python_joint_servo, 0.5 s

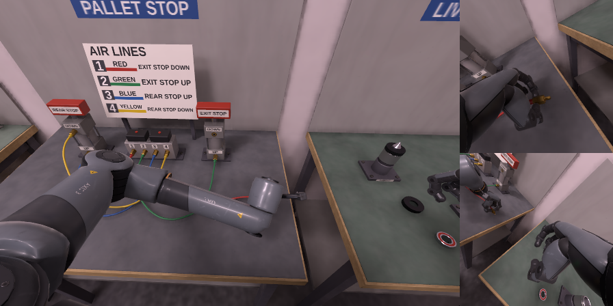R joints 6 39 28 138 66 -108 0, 432 -346 270, 0 1 -100, 90 44 1, 15, tips 17 24 108, 26 68 109, 6 44 75, -13 40 67. L joints 59 37 -89 107 22 -76 118, 534 -17 24, 3 -18 -98, -96 -29 2, 4, tips 16 -31 107, 25 -57 108, 6 -46 63, -14 -43 56. Torso joints 709. Base. Head 14 44. Camera 130 20 618, 70 17 -69, 24 -97 0
right.servo_j([0.096, 0.677, 0.487, 2.412, 1.146, -1.893, -0.007])
right.gripper.move(0.015)
right.move_thumb(0.017, 0.024, 0.108)
right.move_index(0.026, 0.068, 0.109)
right.move_middle(0.006, 0.044, 0.075)
right.move_ring(-0.013, 0.040, 0.067)
left.servo_j([1.029, 0.651, -1.547, 1.871, 0.385, -1.323, 2.065])
left.gripper.move(0.004)
left.move_thumb(0.016, -0.031, 0.107)
left.move_index(0.025, -0.057, 0.108)
left.move_middle(0.006, -0.046, 0.063)
left.move_ring(-0.014, -0.043, 0.056)
torso.move(0.709)
base.move(0.000, 0.000, 0.000)
head.move(0.243, 0.767)

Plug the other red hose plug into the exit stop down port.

left.servo_j([1.040, 0.705, -1.446, 1.917, 0.505, -1.438, 2.096])
left.gripper.move(0.000)
left.move_thumb(0.019, -0.037, 0.104)
left.move_index(0.025, -0.052, 0.106)
left.move_ring(-0.014, -0.043, 0.057)
head.move(0.240, 0.767)
